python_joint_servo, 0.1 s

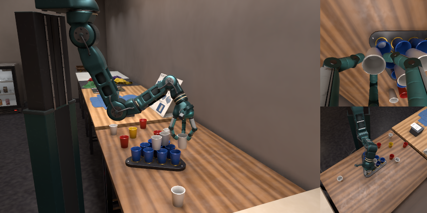R joints -16 15 109 -26 -92 -146, 492 66 933, 1 0 -100, -90 44 -1, 43, tips 0 -30 152, 26 15 152, -25 15 152. Torso joints 730. Base. Camera 621 -944 1352, -22 94 -27, 97 23 1
arm.servo_j([-0.275, 0.266, 1.903, -0.449, -1.598, -2.550])
arm.gripper.move(0.043)
arm.move_thumb(0.000, -0.030, 0.152)
arm.move_index(0.026, 0.015, 0.152)
arm.move_middle(-0.025, 0.015, 0.152)
torso.move(0.730)
base.move(0.000, 0.000, 0.000)

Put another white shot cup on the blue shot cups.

arm.servo_j([-0.326, 0.173, 2.072, -0.472, -1.690, -2.555])
arm.gripper.move(0.029)
arm.move_thumb(0.000, -0.024, 0.150)
arm.move_index(0.017, 0.010, 0.148)
arm.move_middle(-0.018, 0.010, 0.149)
